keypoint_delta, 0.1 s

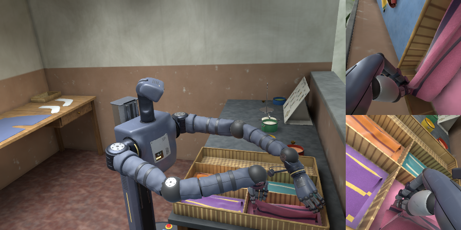R 278 768 973, 0 100 2, 32 -2 95, 0, tips 14 41 125, 22 52 126, 4 50 127, -13 47 122, -28 49 109. L 493 767 890, 53 82 -21, 35 1 94, 0, tips 13 -39 125, 21 -50 125, 4 -50 126, -13 -47 122, -27 -49 109. Base. Camera 1630, -3 34 94, 100 8 0

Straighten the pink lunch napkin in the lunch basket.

R502509509500500500500500500t502517494i498490496m501493496r500499500l500500500 L506508509500500500500500500t504481493i499509497m500505497r500500500l500500500 B500500500
